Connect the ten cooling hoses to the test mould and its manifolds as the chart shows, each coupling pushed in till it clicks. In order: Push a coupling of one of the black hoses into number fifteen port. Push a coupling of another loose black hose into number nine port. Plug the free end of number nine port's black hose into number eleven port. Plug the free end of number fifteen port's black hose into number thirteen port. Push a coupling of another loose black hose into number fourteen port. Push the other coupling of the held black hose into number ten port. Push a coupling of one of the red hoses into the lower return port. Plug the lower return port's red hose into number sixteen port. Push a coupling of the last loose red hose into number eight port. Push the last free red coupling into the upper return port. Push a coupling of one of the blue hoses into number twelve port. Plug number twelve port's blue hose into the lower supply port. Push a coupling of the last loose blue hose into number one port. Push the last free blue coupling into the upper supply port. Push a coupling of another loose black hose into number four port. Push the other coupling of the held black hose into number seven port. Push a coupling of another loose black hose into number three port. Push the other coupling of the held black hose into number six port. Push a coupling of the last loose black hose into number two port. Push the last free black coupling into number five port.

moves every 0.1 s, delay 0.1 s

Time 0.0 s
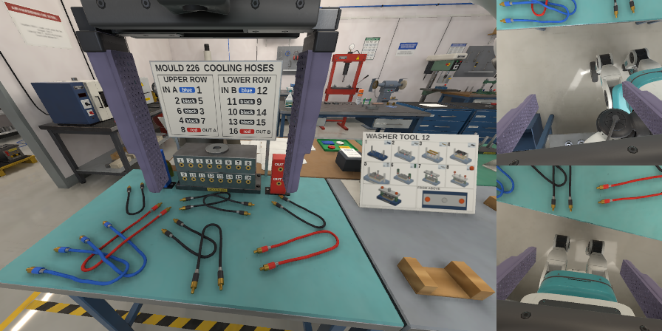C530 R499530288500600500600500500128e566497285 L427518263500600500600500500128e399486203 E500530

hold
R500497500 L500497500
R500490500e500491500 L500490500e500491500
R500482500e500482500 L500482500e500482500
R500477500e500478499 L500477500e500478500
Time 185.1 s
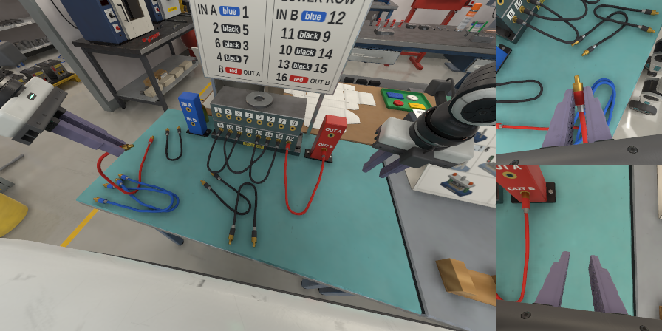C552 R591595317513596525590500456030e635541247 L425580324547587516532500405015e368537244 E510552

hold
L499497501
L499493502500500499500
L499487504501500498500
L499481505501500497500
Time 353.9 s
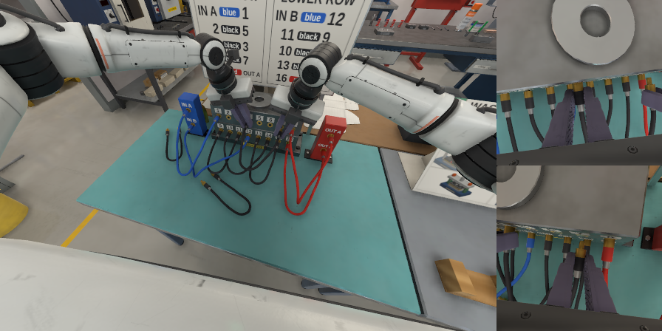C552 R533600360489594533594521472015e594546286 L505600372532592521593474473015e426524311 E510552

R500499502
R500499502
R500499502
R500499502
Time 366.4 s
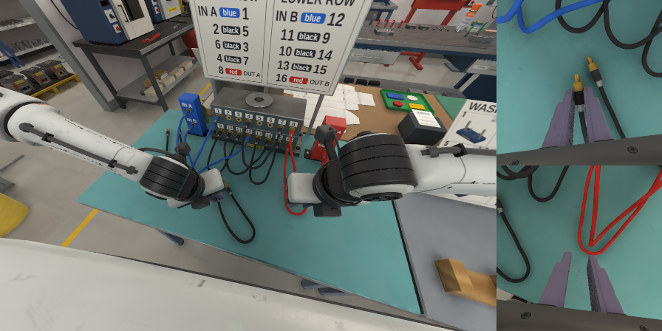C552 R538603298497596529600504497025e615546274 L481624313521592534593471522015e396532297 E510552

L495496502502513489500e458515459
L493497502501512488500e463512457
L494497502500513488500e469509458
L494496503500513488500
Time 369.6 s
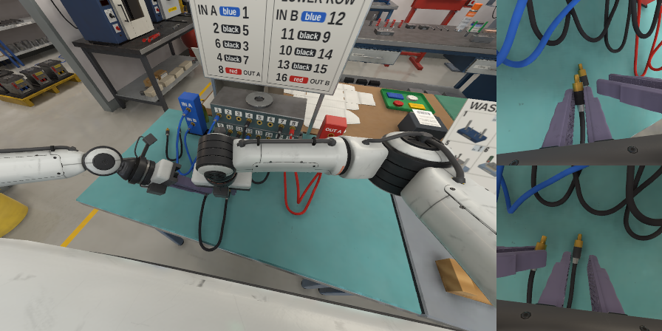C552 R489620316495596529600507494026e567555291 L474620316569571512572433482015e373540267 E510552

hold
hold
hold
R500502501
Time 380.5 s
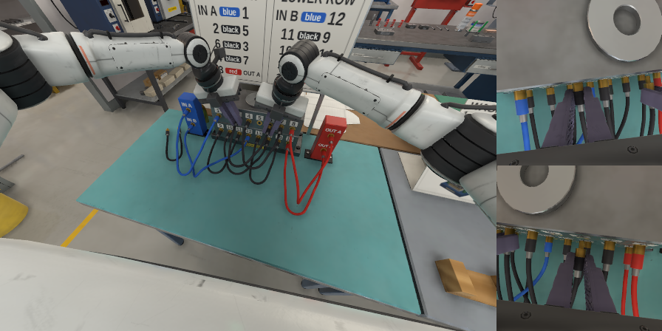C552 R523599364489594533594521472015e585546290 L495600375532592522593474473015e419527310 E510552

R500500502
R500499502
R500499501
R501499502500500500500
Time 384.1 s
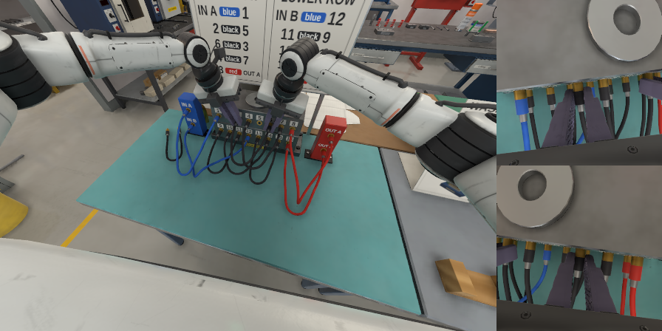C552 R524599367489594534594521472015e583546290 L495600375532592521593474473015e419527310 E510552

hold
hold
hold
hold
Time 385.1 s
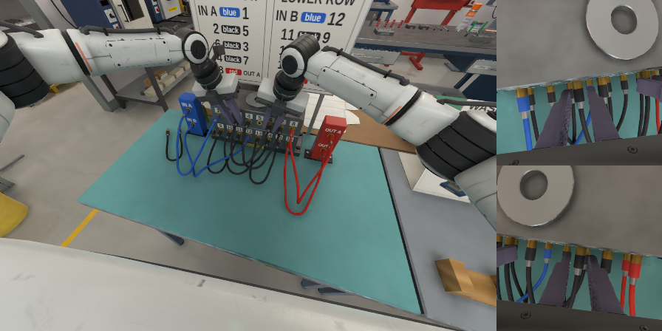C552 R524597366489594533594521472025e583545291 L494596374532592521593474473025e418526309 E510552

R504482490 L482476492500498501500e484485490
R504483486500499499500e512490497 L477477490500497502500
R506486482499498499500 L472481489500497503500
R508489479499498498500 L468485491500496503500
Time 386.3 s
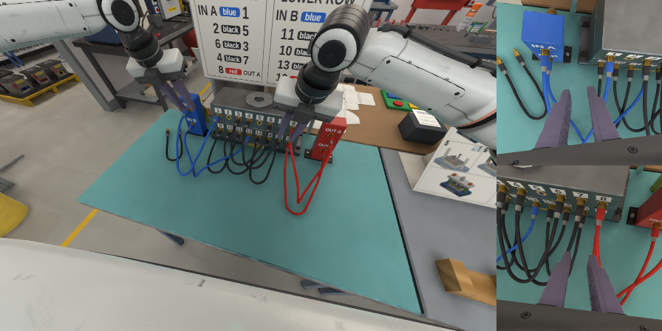C552 R534586339494595531597513479025e602540283 L452583372514595528599486496025e396519295 E510552

R511504475499498498500 L463501509500492504500
R510504475499498498500 L462501511500492504500
R509504475499497498500 L463502509500492504500e496499496
R509504476499497498500 L466503509500492504500
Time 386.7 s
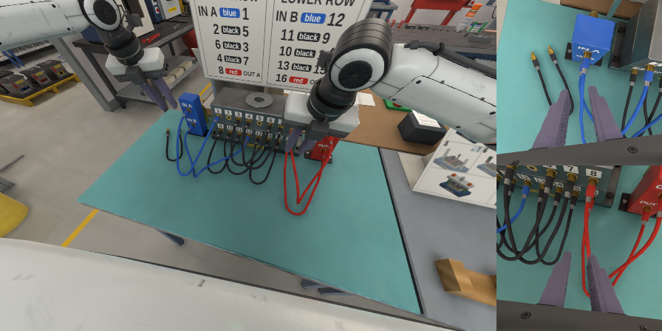C552 R538588327495595530598510482025e609541279 L435583376505596529599492508029e393520292 E510552

R510504476499498498500 L468508510500492503500
R510505476499498498500 L470514512500493503503
R509505476499497498500 L474521513500493503500
R509505476499497498500 L478525514500493503500
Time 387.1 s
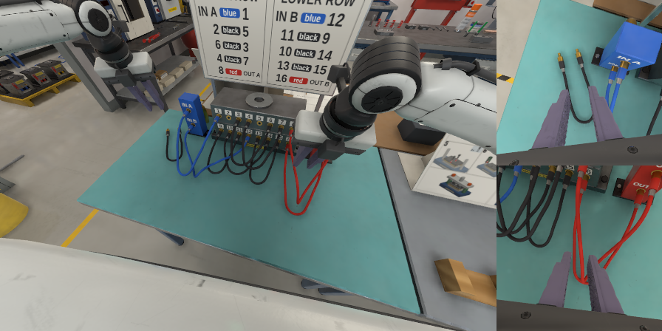C552 R542590317497595530599507486025e614542275 L422589381498596529598496519029e394522293 E510552

R507507478499497499500 L481528514499493503500
R503509479499497499500 L484529515500494503496e512508512
R498512481499497499500e501502498 L488531515500495502500
R494515482499497499500 L492532514500497501500
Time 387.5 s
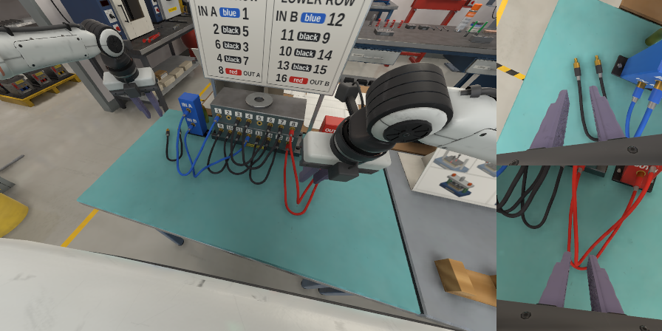C552 R544593307497596529599506491025e617543272 L415602388492596527596500529032e399526299 E510552

R491517483500497499500 L496534514501499501506
R490518484500497499500 L499534513
R490517486499497499500 L500531510
R491514489500497500500 L500526509
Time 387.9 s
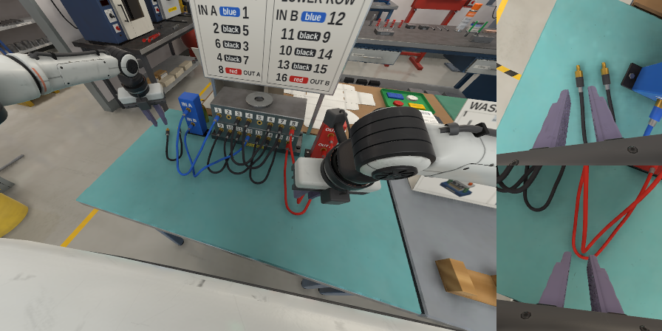C552 R540601301498596529600504495025e615547273 L414616393491596528596501529028e404534303 E510552

R494511492500498500500 L499518506500500500500
R497506496 L499510503
R498502498500499500500
L500501500
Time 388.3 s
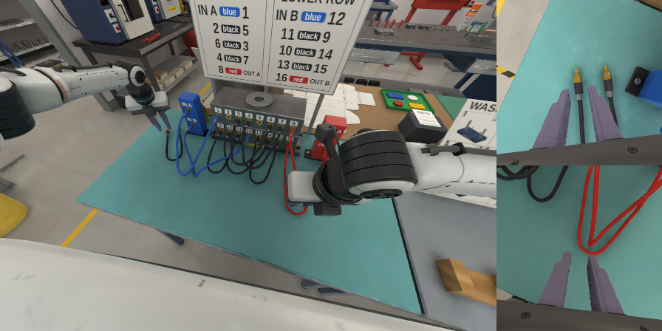C552 R538604298497596529600504497025e614549274 L414622395491596527596501529028e407538305 E510552

hold
hold
L499502501e502499502
L498505502
L498510503500501500500
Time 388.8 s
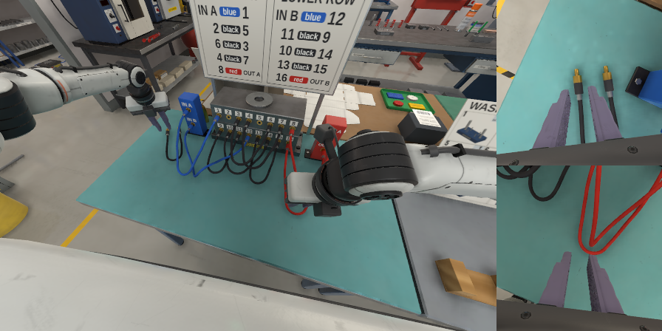C552 R538604298497596529600504498025e614549274 L414623395491596528596501529028e408538306 E510552

L498515504
L498516505500502500500
L498515505
L498511504
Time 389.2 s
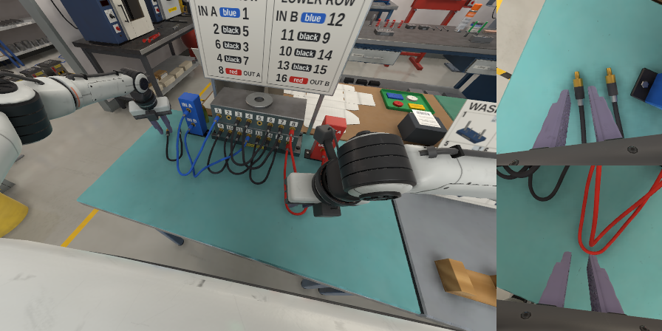C552 R538604298497596529600504498025e614549274 L412629397492596527596501527028e412543307 E510552

L499506502501501500500
L499503501
L499502500500500500500
L500502501
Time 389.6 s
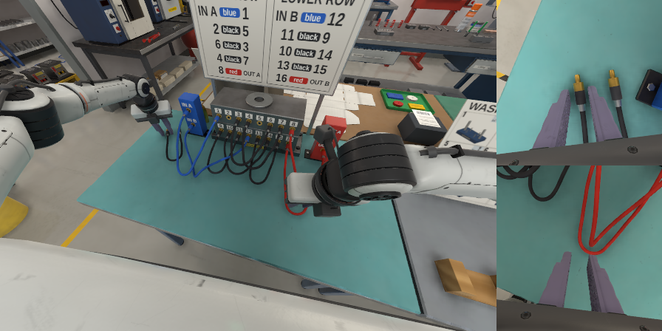C552 R538604298497596529600504498025e614549274 L412632398492596528596500526028e412545308 E510552

hold
L500502500
hold
hold
L500502500500500500472
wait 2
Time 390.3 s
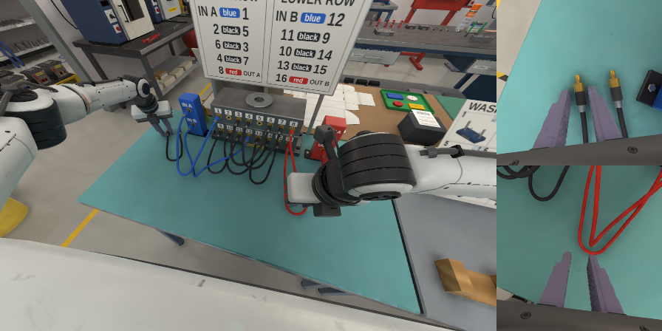C552 R538604298497596529600504498025e614549274 L412632398492596528596500527028e413545308 E510552

hold
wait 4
L500501500
L500499500
L500496499
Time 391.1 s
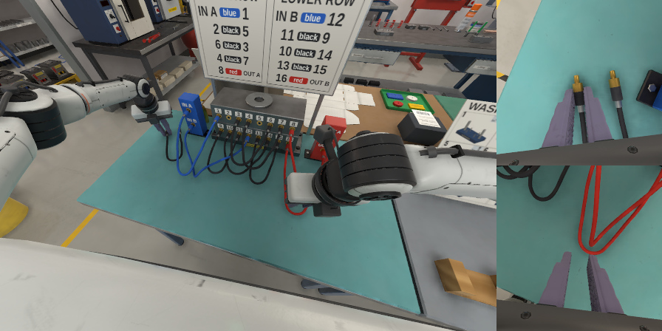C552 R538604298497596529600504498025e614549274 L412632398492596528596500527015e413545308 E510552

L499493499
L499490499500501500500
L499487500
L499484499500502500500
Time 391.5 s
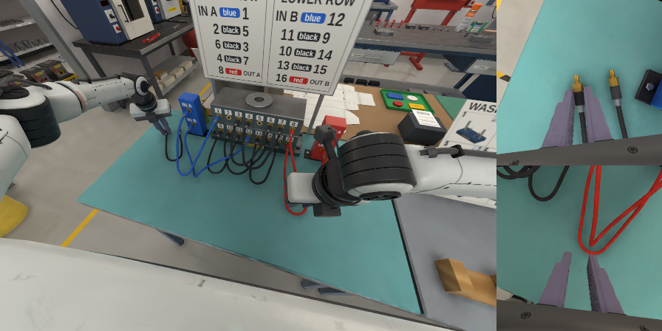C552 R538604298497596529600504498025e614549274 L412628398492596528597500526015e410543307 E510552

L498482499500502500500
L497480499500503500500e493486497
L497478498500504500500
L497477498500505500500
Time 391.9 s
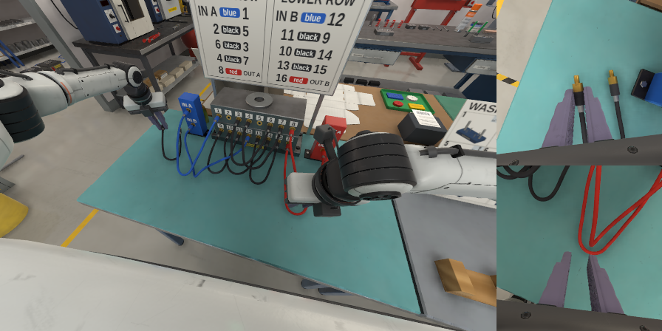C552 R538604298497596529600504498025e614549274 L411620397493595529598500522015e407537305 E510552

R500500500 L495476497500506500500
L495476496500507500500
L495476496500507500500
L494476496500507499500
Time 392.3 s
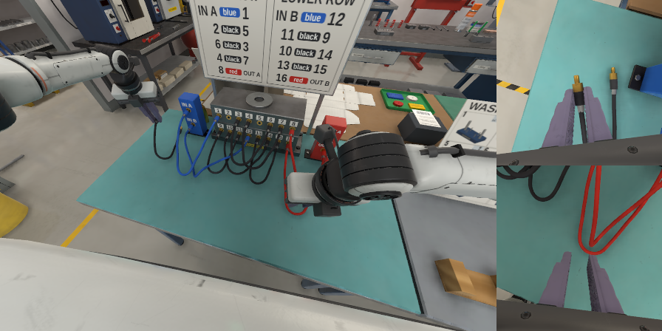C552 R538604298497596529600504498025e614549274 L409610396496595530599501512015e402533302 E510552

L494476496500508499500
L494476495500507500500
L495476495500507500500
L496477493500507499500e492489491
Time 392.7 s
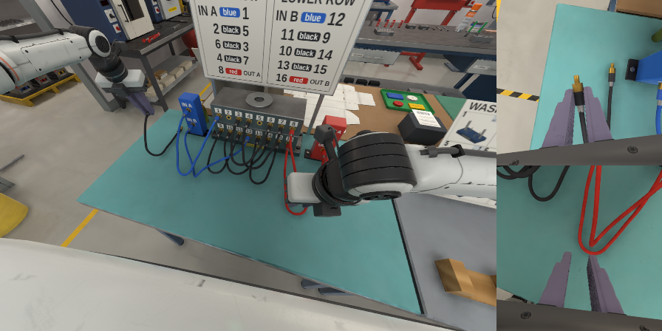C552 R538604298497596529600504498025e614549274 L406599394500595530600500501015e398529299 E510552

L496477492501506498500
L497477491501506499500
L498477489500506499500
L498477489500506498500
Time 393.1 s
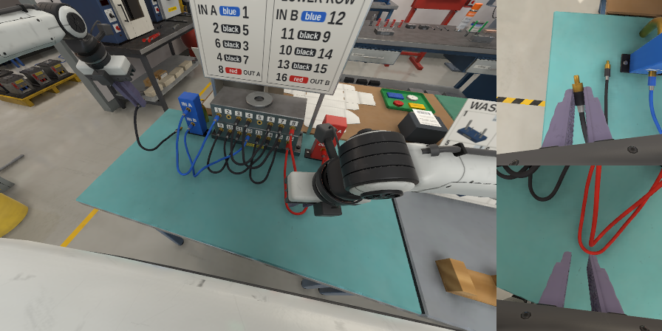C552 R538603298497596529600504498025e614549274 L405588390504595532600498491015e393525294 E510552

L498477489500506497500
L497478489500505498500
L498478490500505498500
L499478489500506498500
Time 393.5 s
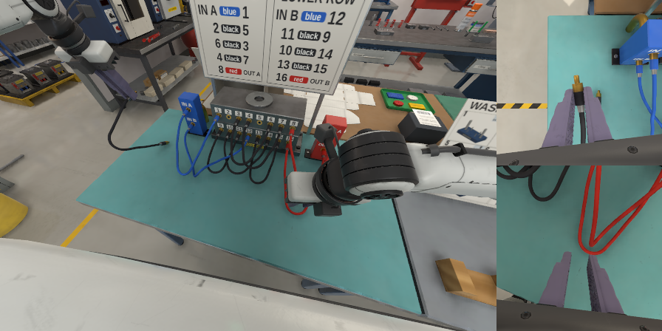C552 R538603298497596529600504498025e614549274 L404578385510594532598495483015e390523290 E510552

L499478488500505498500
L501479487500505497500
L503479486499505496500e495493492
L505480485499504495500
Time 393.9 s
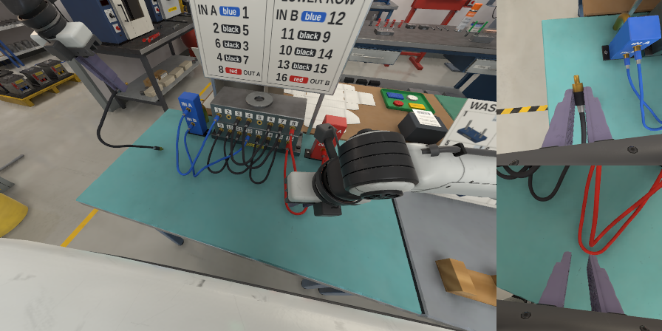C552 R538604298497596529600504498025e614549274 L404569380516594531596491475015e387521286 E510552

L507481484498503495500
L509483483498503494500
L512483483498503493500
L513484482497502493500
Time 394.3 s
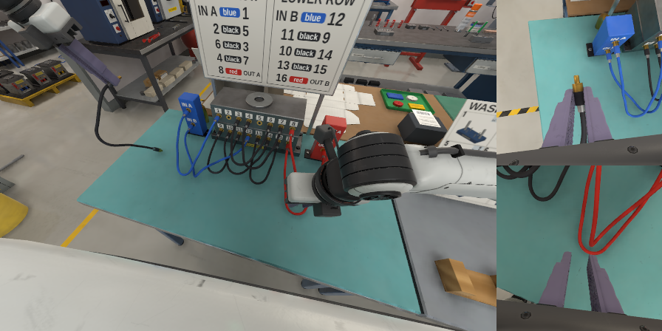C552 R538604298497596529600504498025e614549274 L407561373526592528594483470015e384520282 E510552

L513485482497501493500
L508490489498501496500
hold
hold
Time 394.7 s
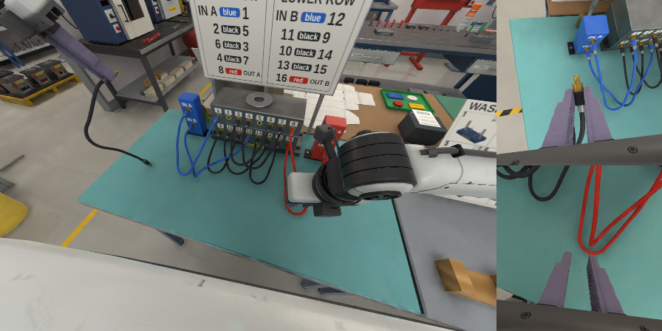C552 R538604298497596529600504498025e614549274 L411556367533591525592475469015e383520281 E510552

hold
hold
L507495493499500497500
L515491487498501493500
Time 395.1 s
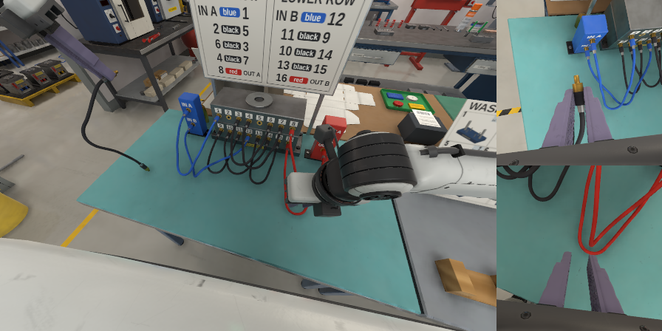C552 R538604298497596529600504498025e614549274 L412556367534591524592474469015e383520280 E510552

L520491485498501492500
L523494486497501493500
L524497489497501493500
L525499491497500493500e498500496
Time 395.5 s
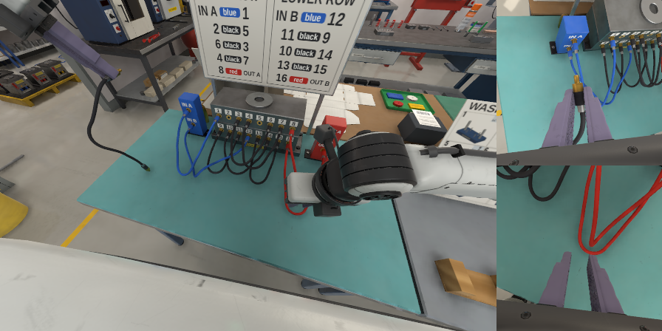C552 R538604298497596529600504498025e614549274 L421552361544588521588463469015e381522278 E510552

L525500491497500493500
L526499491498500493500
L526499491498500493500
L526499492498500493500
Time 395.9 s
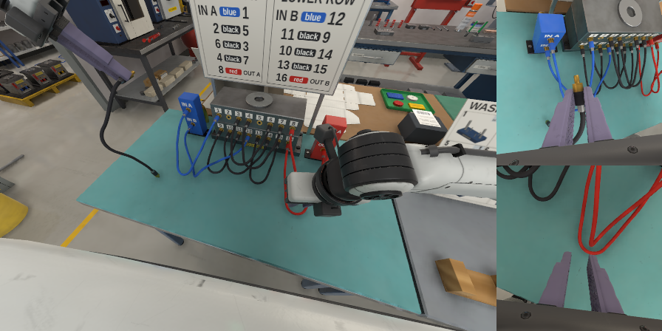C552 R538604298497596529600504498025e614549274 L432552357552583518584454471015e380522277 E510552

L526500492497500493500
L526500492497501494500
L525500492498501494500
L525499492498500494500
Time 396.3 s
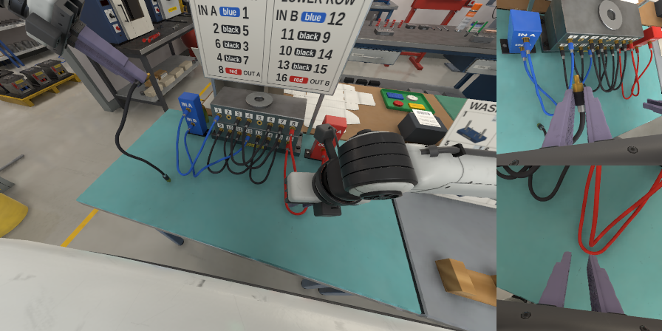C552 R538604298497596529600504498025e614549274 L444552353560579514579445473015e379524277 E510552

L525499493498500494500
L526500494499500495500e501498500
L526501495499500496500
L526499496499500496500
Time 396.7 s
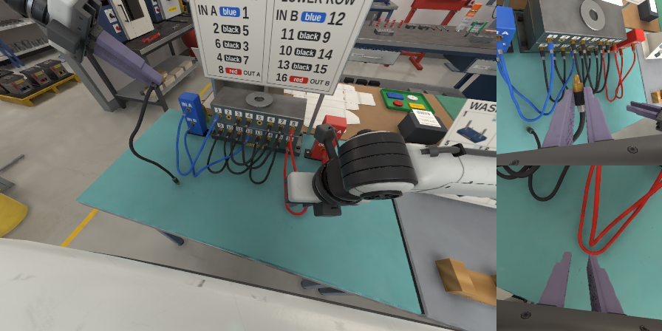C552 R538603298497596529600504498025e614549274 L455551350566574513574438474015e380523277 E510552

L526500497499500496500
L525501498499500497500
L525501498499500497500
L525500498499500497500
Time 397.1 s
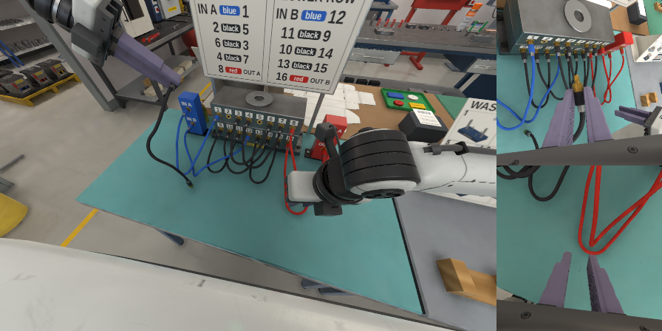C552 R538603298497596529600504498025e614549274 L466551349569571512571434475015e382523280 E510552

L525500499499500497500
L525501499499500498500
L526502499499500498500
L526502499499500498500e507495508
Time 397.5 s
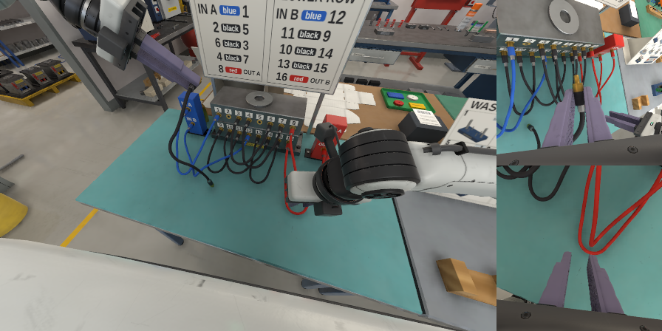C552 R538603298497596529600504498025e614549274 L477552348572569510569432476015e385522284 E510552

L524503501500500498500
L523503502500500498500
L520504502
L517504502
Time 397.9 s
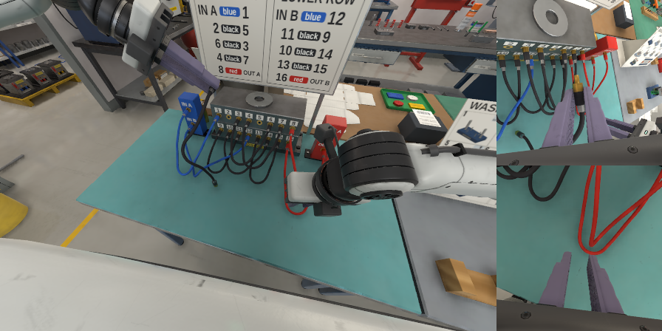C552 R538604298497596529600504498025e614549274 L488554349574567510567430477015e389521288 E510552

L514504502
L512503503
L509503503
L508503502
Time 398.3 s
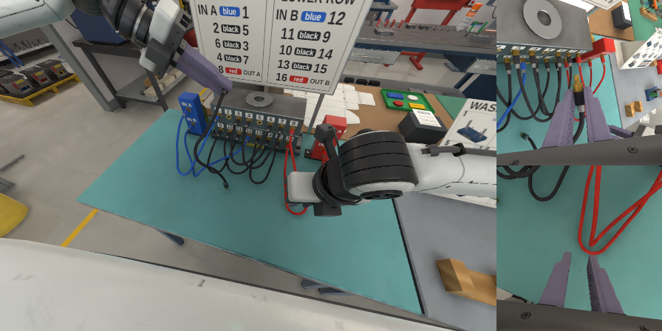C552 R538603298497596529600504498025e614549274 L494555350574567510567430477015e392521291 E510552

L505502501
L503500500
L501500500
hold
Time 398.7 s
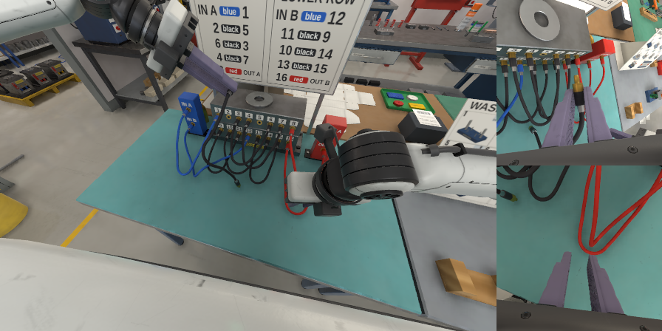C552 R538603298497596529600504498025e614549274 L496556350574567510567430477015e393521292 E510552

hold
L499502498
L499504496
L498508492
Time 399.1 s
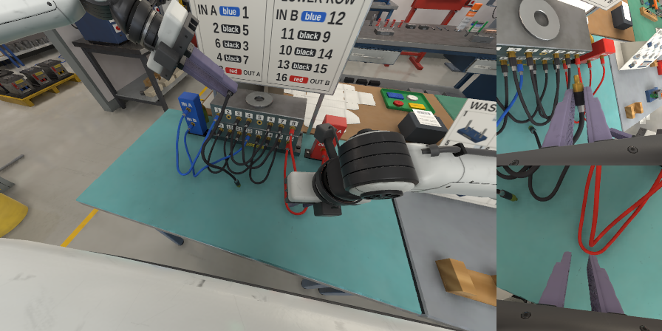C552 R538603298497596529600504498025e614549274 L496557349574567510567430477015e392521292 E510552

L497512489e491502492
L495516485
L495517482
L495518482
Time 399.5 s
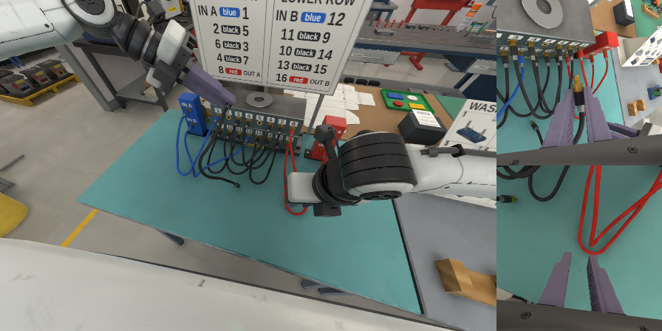C552 R538604298497596529600504498025e614549274 L494564343574567510567430477015e387524288 E510552

L495517483499501500500
L495517482
L495516482
L495516482
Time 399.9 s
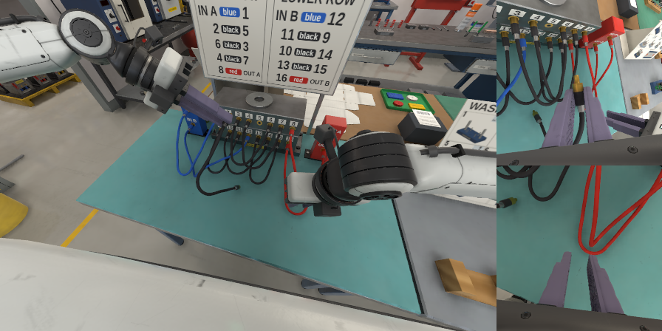C552 R538604298497596529600504498025e614549274 L492571335574567509567429477015e383527283 E510552

L495517482
L495518482
L495518482499501500500
L494519483
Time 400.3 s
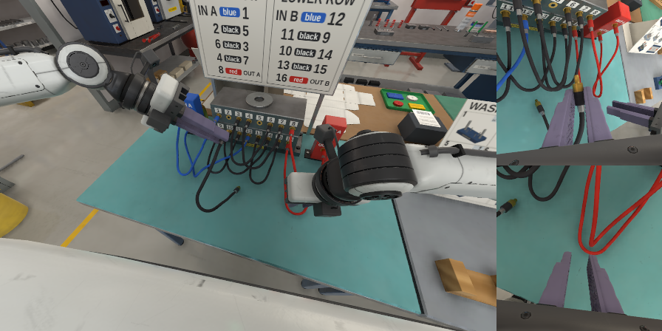C552 R538604298497596529600504498025e614549274 L490579327574567509567429477015e379531278 E510552

L494520485
L494520488499501501500
L493521490e496503493
L493522491
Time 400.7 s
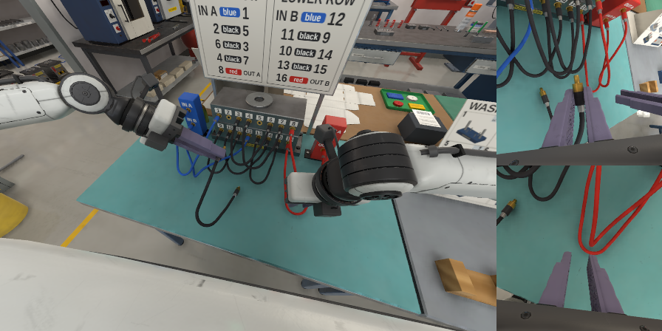C552 R538604298497596529600504498025e614549274 L487588322573567507567430477015e377533274 E510552

L492523492499500500500
L492524492499501500500
L492524493
L492523494499500501500
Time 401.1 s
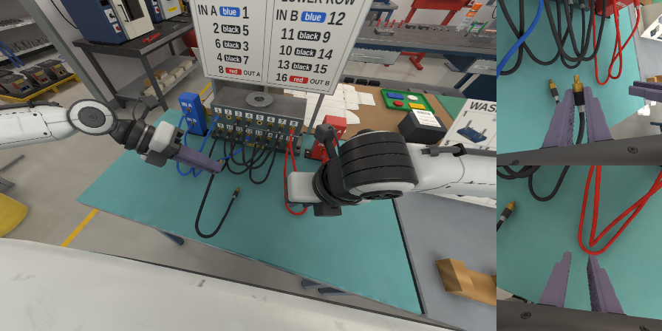C552 R538604298497596529600504498025e614549274 L484598318574567506567429477015e375536271 E510552

L491523494
L490522497
L489522500
L488521502500499500500
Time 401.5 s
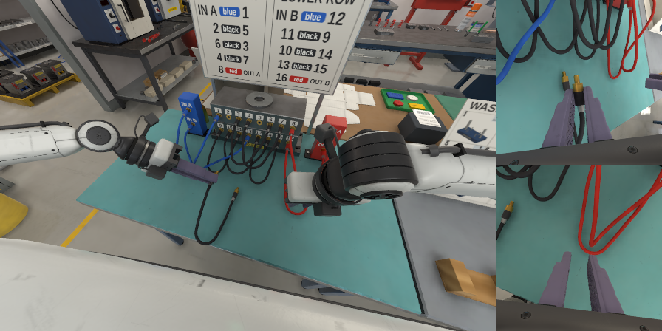C552 R538604298497596529600504498025e614549274 L479608317573568506567429477015e374539269 E510552

L488521503
L490519502500498500500
L492516502
L493512502500499501500
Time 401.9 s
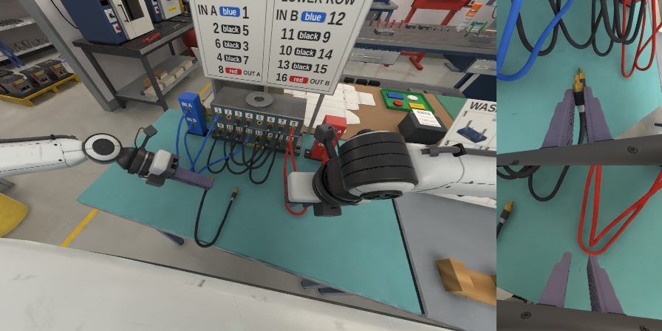C552 R538604298497596529600504498025e614549274 L475617318573568507567429479015e374540268 E510552

L496507501
L498503501
hold
L500500500
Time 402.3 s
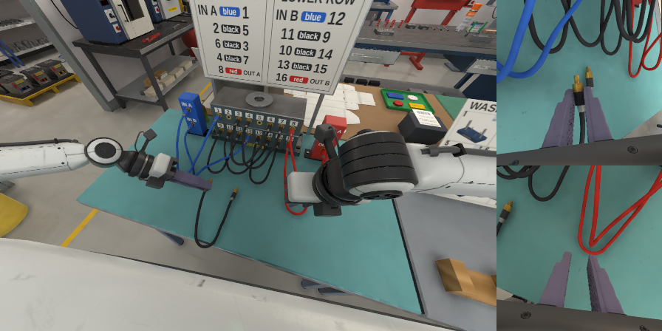C552 R538604298497596529600504498025e614549274 L474619319573568507568430479015e374541268 E510552

hold
hold
R496501501500501500500
R491502502
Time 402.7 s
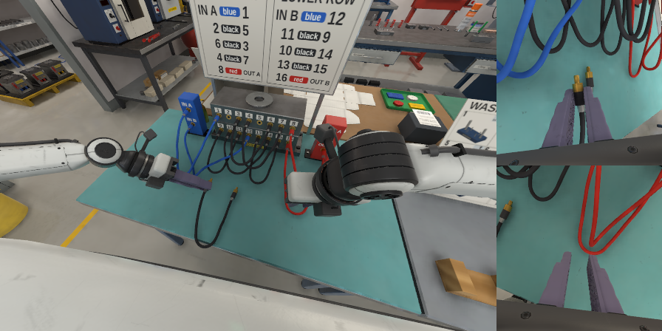C552 R537604299497596529600504497025e613549274 L474619319573568507568430479015e374541268 E510552

R484503504500503500500
R477504507500505500500
R472505509500505500500 L500500500500500499500
R468506511500505500500e465501520
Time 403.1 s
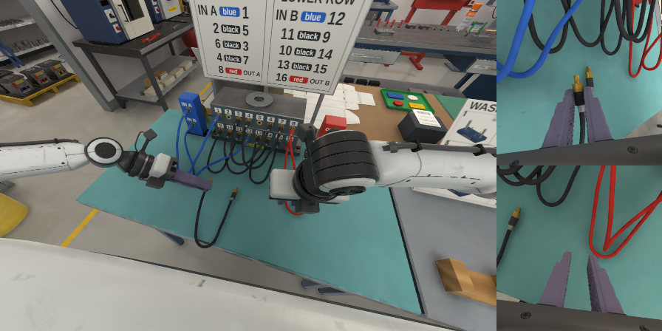C552 R528606301499596529600504491025e603551281 L474619318573568507568429479015e374541268 E510552

R466507511500506500500
R465507511500506500505
R466507510500506500500
R467506509501505501500
